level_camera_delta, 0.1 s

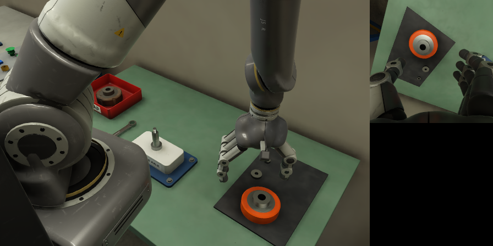R 157 593 537, 0 100 0, -99 0 16, 121, tips 0 -74 176, 30 71 178, 0 71 178, -30 71 178. Base. Camera 727, -1 63 77, 100 2 0

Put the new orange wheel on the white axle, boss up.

R520525480500498500501t500500500i500500500m500500500r500500500 B500500500
